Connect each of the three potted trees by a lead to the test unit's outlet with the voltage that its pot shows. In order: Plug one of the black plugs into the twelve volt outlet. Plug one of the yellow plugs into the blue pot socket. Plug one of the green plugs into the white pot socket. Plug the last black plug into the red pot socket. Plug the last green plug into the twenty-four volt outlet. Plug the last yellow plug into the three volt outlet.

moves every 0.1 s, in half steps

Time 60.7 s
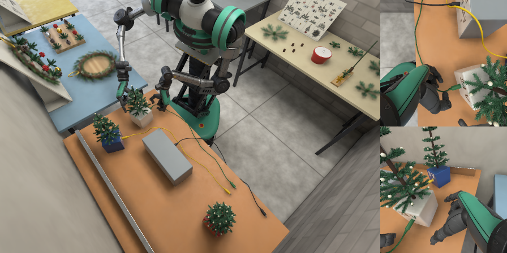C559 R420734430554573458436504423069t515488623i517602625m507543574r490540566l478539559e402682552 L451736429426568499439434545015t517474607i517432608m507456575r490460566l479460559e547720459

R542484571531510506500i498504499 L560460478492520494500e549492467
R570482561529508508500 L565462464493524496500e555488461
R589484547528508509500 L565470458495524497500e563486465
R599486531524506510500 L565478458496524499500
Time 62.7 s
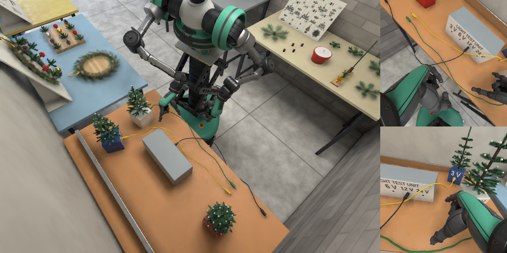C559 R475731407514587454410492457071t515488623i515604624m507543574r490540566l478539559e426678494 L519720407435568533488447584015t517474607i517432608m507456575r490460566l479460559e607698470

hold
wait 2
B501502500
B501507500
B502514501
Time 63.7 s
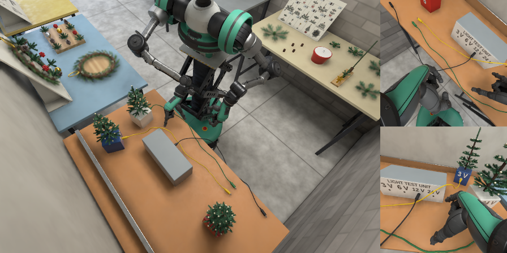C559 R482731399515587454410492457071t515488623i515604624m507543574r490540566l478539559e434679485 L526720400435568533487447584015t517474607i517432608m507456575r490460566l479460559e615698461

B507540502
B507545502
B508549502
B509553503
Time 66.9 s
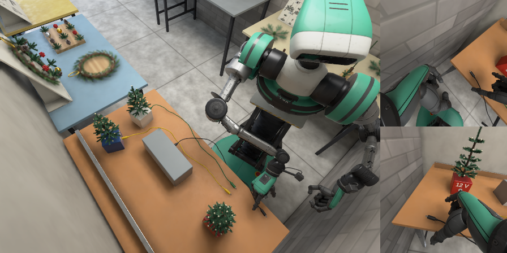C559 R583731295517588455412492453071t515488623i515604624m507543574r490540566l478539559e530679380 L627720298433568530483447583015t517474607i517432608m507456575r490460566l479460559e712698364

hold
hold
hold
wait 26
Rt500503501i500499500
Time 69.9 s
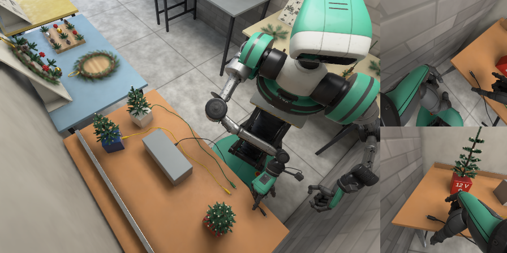C559 R583731295517587455412492453071t515488623i515604624m507543574r490540566l478539559e530679380 L627720298433568530483447583015t517474607i517432608m507456575r490460566l479460559e711698364

Rt500510501i500494501
Rt500515501i500489501
Rt500513499i500491500
Rt500510495
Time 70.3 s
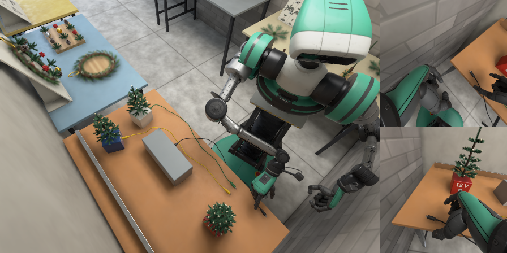C559 R583731295517587455412492453053t515500625i515593627m507543574r490540566l478539559e530679380 L627720298433568530483447583015t517474607i517432608m507456575r490460566l479460559e711698364

Rt500510489i500493491
Rt501511484i500491485
Rt501509487i501490483
Rt501510492i501491489
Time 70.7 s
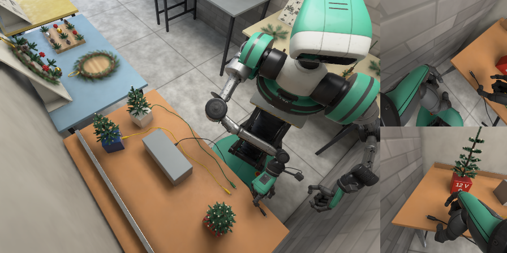C559 R583731295517587455412492453031t516515609i516580612m507543574r490540566l478539559e530679380 L627720298433568530483447583015t517474607i517432608m507456575r490460566l479460559e711698364

Rt501510497i501489496
Rt501505499i501490499
Ri501495500
Ri501496500
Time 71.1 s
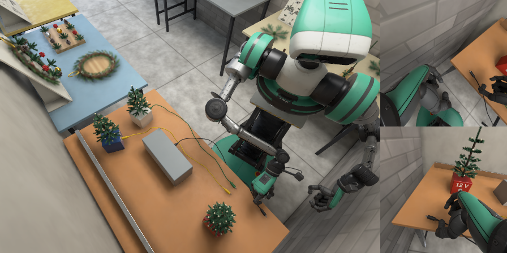C559 R583731295517587455412492453018t517523606i517569608m507543574r490540566l478539559e530679380 L627720298433568530483447583015t517474607i517432608m507456575r490460566l479460559e711698364

Ri500498500
Rt500502500
Rt500504500
Rt500502499i501497499
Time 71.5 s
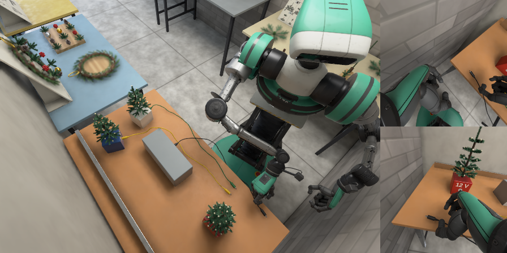C559 R583731295517587455412492453016t517525606i517567608m507543574r490540566l478539559e530679380 L627720298433568530483447583015t517474607i517432608m507456575r490460566l479460559e711698364

Rt500506498i501493497m500500498r500501498l501500498
Rt500501500i500499500m499500500r500501500l501500500
Rt500501501i499503501m500500501r500500501
Rr500500501
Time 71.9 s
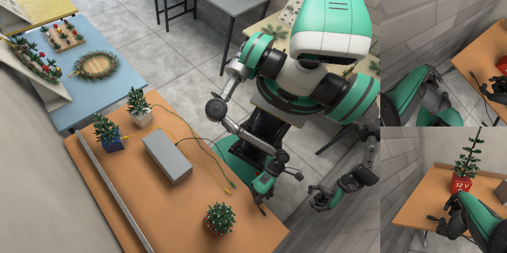C559 R583731295517587455412492453011t517528606i518565607m506543574r490541566l479539559e530679380 L627720298433568530483447583015t517474607i517432608m507456575r490460566l479460559e711698364

hold
hold
R500510500496500499500e497490497
R499528502491498498500e494474491
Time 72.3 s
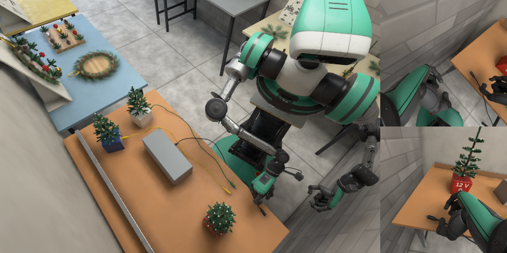C559 R583731295517587454412492453013t517528607i517567608m507543574r490541566l479539559e529678380 L627720298433568530483447583015t517474607i517432608m507456575r490460566l479460559e711698364

R497532495497496497500e497472488
R498522482509496496500e507482488
R501514477515496494500
R502510481513498495500
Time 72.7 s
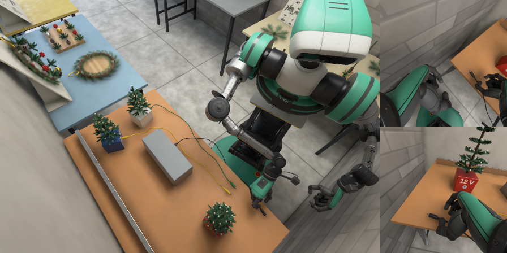C559 R583737293520587456413495450013t517528607i517567608m507543574r490541566l479539559e531674377 L627720298433568530483447583015t517474607i517432608m507456575r490460566l479460559e712698364

R501508487509500496500
hold
hold
R500500500
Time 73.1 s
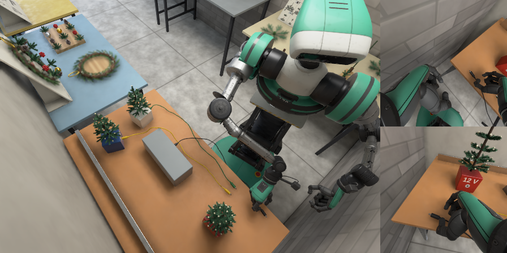C559 R583739290523589461414500450013t517528607i517567608m507543574r490541566l479539559e532674376 L627720298433568530483447583015t517474607i517432608m507456575r490460566l479460559e712698364

hold
R502504500
R506518490
R508532484
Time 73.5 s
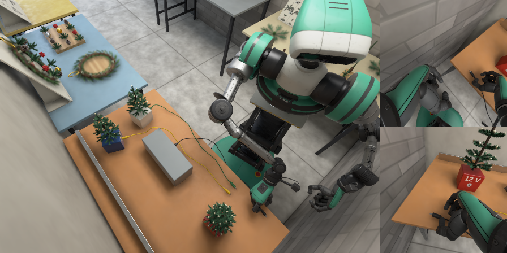C559 R584741289523589461413500450013t517527607i517567608m507543574r490541566l479539559e533675376 L627720298433568530483447583015t517474607i517432608m507456575r490460566l479460559e712698364

R507538486
R504536491e519530502
R501530496e512532507
R500522500e510526508
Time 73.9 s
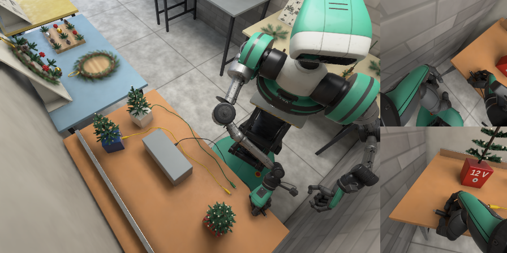C559 R585749287523589461413500450013t517528606i517567608m507543574r490541566l479539559e538680376 L627720298433568530483447583015t517474607i517432608m507456575r490460566l479460559e712699364

R500510500e506518509
R500506500e504516507
hold
Ri500499500
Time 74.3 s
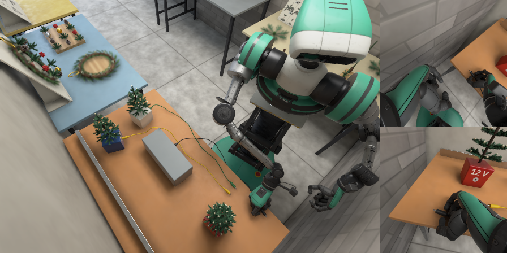C559 R585749287523589461414500450012t517528606i517567607m507543574r490541566l479539559e538683377 L627720298433568530483447583015t517474607i517432608m507456575r490460566l479460559e712698364

Rt500499501
hold
Rt500503501i500497501
Rt500505501i500495501
hold
Ri501495500
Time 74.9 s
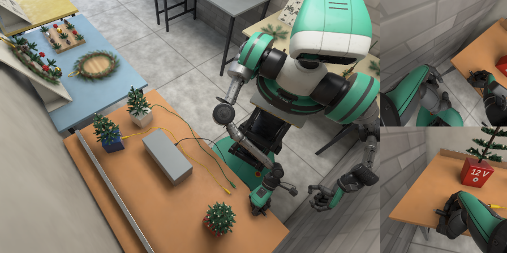C559 R585749287523589461414500450007t518531607i518563608m507543574r490541566l479539559e538683377 L627720298433568530483447583015t517474607i517432608m507456575r490460566l479460559e712698364

Ri501495500
Ri500495500
R498506500t499502500i500495500
Rt499503500i499500500
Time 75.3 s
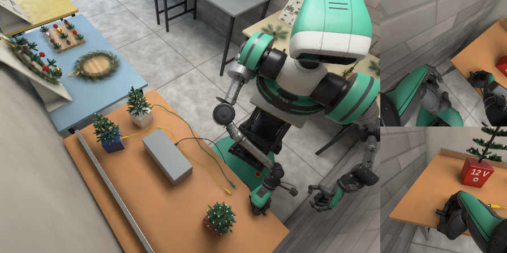C559 R585749287523589461414500450003t518533606i518559608m507543574r490541566l479539559e538683377 L627720298433568530483447583015t517474607i517432608m507456575r490460566l479460559e712698364

Rt499500499i500499499m500500499
Rt500502498i501497498m500500497r500500497l500500498
hold
Rt500503499m500500497l500500497
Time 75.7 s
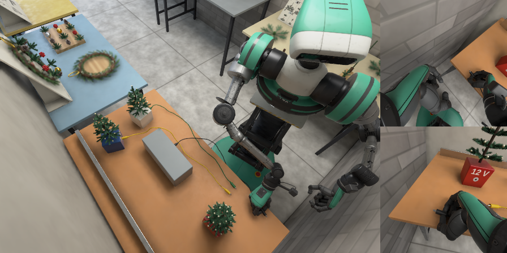C559 R585749287523589461414500450002t519534605i519557607m507544572r490541564l479540558e538683377 L627720298433568530483447583015t517474607i517432608m507456575r490460566l479460559e712698364

Ri500497500m500500497r500500497
R498502500t499504499i500495499m500500497l500500498
R500496500t500510496i501490496m500500497r500500497l500500498
R500490502t501516491i503485491m500500497r500500497l500501498
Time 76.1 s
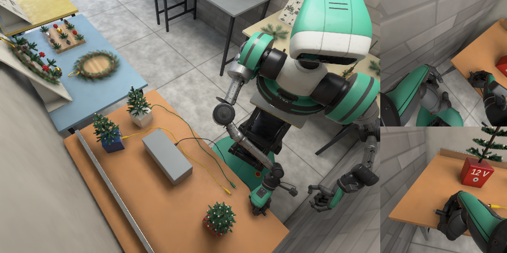C559 R585749287523589461414500450001t518534606i519557607m507544569r490540561l479540555e538683377 L627720298433568530483447583015t517474607i517432608m507456575r490460566l479460559e712698364

R500480500t502514492i503487492m500500497l500501498
R500472500t501510495i502490495m500500497r500501497l501501498e490476492
R500468500t501507497i502492497m500500497l500501498e489466488
R500466498l500501498e491470490
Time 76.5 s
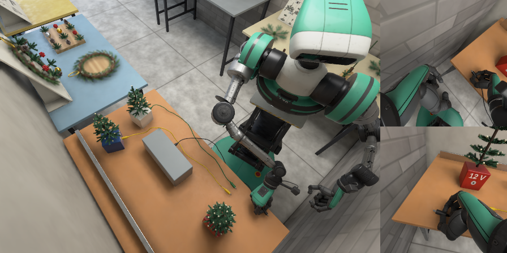C559 R585744287523589461414500450000t518535606i519556608m507544565r491541558l479541552e536679376 L627720298433568530483447583015t517474607i517432608m507456575r490460566l479460559e712698364

R498470500i501492496m500501498r499501498
R499476502
R500486500
hold
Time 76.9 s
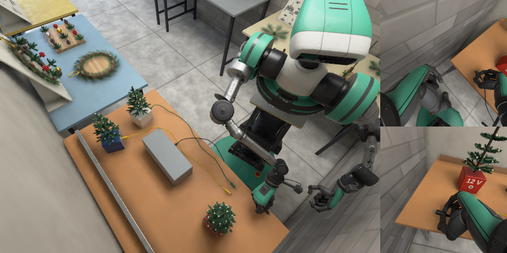C559 R585739287523589461413500450001t518534606i518556608m507545563r490542556l478542551e535676375 L627720298433568530483447583015t517474607i517432608m507456575r490460566l479460559e712698364

R500498500
hold
R496498501500504500500 L498502499t500503500i500497500
R487496505503516495500 L486514495497502505500t499508500i499491500
R476492510503528489500 L475528492492504510500t498513505i498486505
